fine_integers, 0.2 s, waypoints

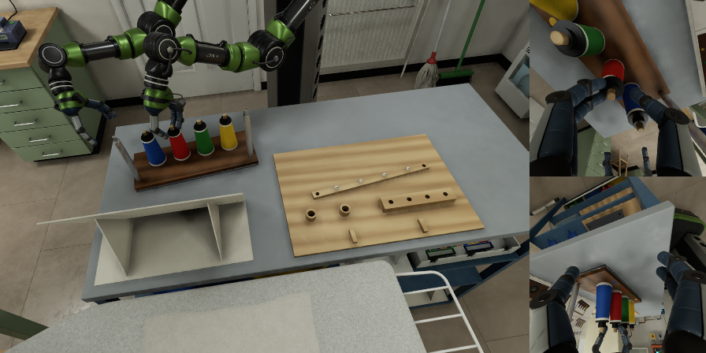R 715 -378 95, -11 41 -91, -96 -28 -1, 110, tips 0 -65 146, 12 62 147, -12 63 147. L 681 -107 154, 0 2 -100, 100 -6 0, 32, tips 0 25 145, 12 -24 147, -12 -24 147. Base. Camera 1182 448 813, -54 -27 -80, -40 92 -4
71466,-37764,9473,-22663,17029,4955,11015,0,-6464,14602,1151,6229,14707,-1152,6293,14678,68051,-10718,15437,-22808,-21405,-127,3247,0,2545,14537,1152,-2430,14672,-1151,-2394,14673,0,0,0

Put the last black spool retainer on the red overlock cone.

71445,-37755,9496,-22668,17033,4945,11030,0,-6458,14607,1152,6265,14699,-1151,6329,14670,67482,-10721,16538,-22810,-21397,-131,3261,0,2553,14532,1152,-2444,14679,-1152,-2494,14673,5,7,2
